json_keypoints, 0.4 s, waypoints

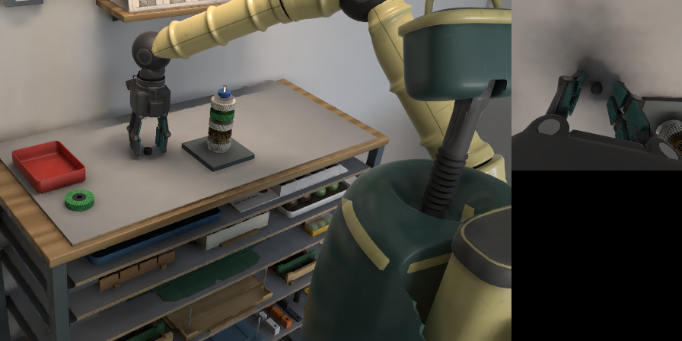R 714 232 36, 0 0 -100, -2 -100 0, 50. Camera -475 658 756, 73 -45 -52, -46 -88 12
{"arm": {"points": [714.3, 231.3, 156.4, 715.1, 266.7, 36.6, 713.7, 196.7, 36.3]}}

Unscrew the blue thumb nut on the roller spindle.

{"arm": {"points": [707.9, 222.4, 257.7, 724.5, 253.3, 137.7, 691.5, 191.6, 137.6]}}
